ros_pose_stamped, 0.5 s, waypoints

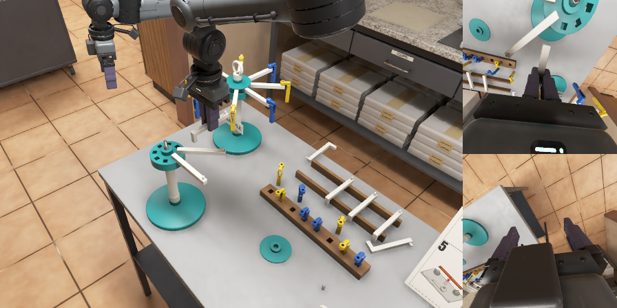R 608 -210 1024, 9 0 -100, 0 -100 0, 94. L 418 154 1047, -1 0 -100, 35 -94 -1, 11. Base. Camera 643 820 1594, -28 -68 -68, -92 39 0
right_pose: {position: {x: 0.6077, y: -0.2102, z: 1.0237}, orientation: {x: 0.999, y: 0.000, z: 0.047, w: 0.002}}
right_gripper: {position: 0.0940}
left_pose: {position: {x: 0.4182, y: 0.1537, z: 1.0468}, orientation: {x: -0.984, y: -0.179, z: 0.006, w: 0.002}}
left_gripper: {position: 0.0109}
base: {forward: 0.0000, left: 0.0000, turn_left: 0.000}

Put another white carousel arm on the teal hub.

right_pose: {position: {x: 0.6075, y: -0.2103, z: 1.0238}, orientation: {x: 0.999, y: 0.000, z: 0.047, w: 0.001}}
left_pose: {position: {x: 0.4601, y: 0.1419, z: 1.0455}, orientation: {x: -0.983, y: -0.183, z: 0.001, w: 0.001}}
left_gripper: {position: 0.0000}
